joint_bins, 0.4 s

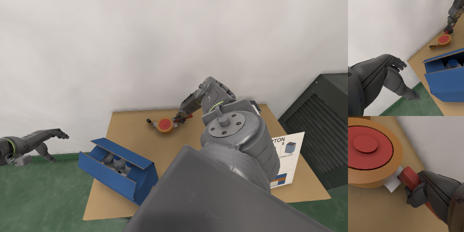R joints 50 59 -117 51 80 -13 53, 388 -567 18, -25 9 -96, 79 -56 -26, 0, tips 1 41 93, 17 31 74, 5 28 66, -7 23 67, -17 28 73. L joints 66 25 -69 88 71 -58 3, 557 -25 344, -4 -11 -99, -56 83 -7, 73, tips 13 3 105, 17 -82 105, 3 -82 105, -10 -83 102, -23 -82 89. Torso joints 864. Base. Head -55 50. Camera 98 -66 790, 37 -53 -77, -82 -57 0

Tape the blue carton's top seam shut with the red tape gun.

164 174 136 195 82 91 150 0 128 128 128 128 128 128 128 128 128 128 128 128 128 128 128 128 129 128 129 128 128 128 255 128 130 127 128 126 128 128 126 128 128 126 128 128 126 127 128 128 128 128 128 128
